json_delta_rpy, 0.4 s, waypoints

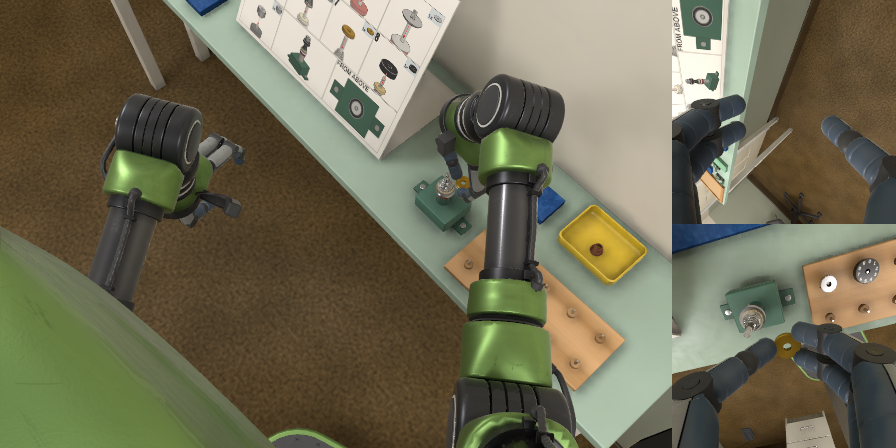R 560 -4 1022, -3 -4 -100, -50 -86 5, 12, tips 0 -14 144, 12 14 146, -12 14 146. L 393 299 1046, 57 8 -82, -82 10 -56, 60, tips 0 39 146, 12 -38 146, -12 -38 146. Base. Camera 71 -118 1867, 36 26 -89, 48 -88 -6

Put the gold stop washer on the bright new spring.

{"right": {"position": {"x": 18.5, "y": 28.5, "z": -13.9}, "rotation": {"roll": 0.5, "pitch": -0.3, "yaw": 0.0}, "grip": 0.00, "thumb": {"thumb_x": 0.0, "thumb_y": 8.3, "thumb_z": -2.9}, "index": {"index_x": 0.0, "index_y": -6.7, "index_z": -2.4}, "middle": {"middle_x": 0.0, "middle_y": -6.5, "middle_z": -2.3}}, "left": {"position": {"x": 0.2, "y": 0.4, "z": -0.2}, "rotation": {"roll": 0.0, "pitch": -0.1, "yaw": 0.0}, "grip": 0.48, "thumb": {"thumb_x": 0.0, "thumb_y": 0.5, "thumb_z": 0.0}, "index": {"index_x": 0.0, "index_y": -1.0, "index_z": 0.4}, "middle": {"middle_x": 0.0, "middle_y": -1.0, "middle_z": 0.4}}, "base": {"forward": 0.2, "left": 0.1, "turn_left": 0.0}}
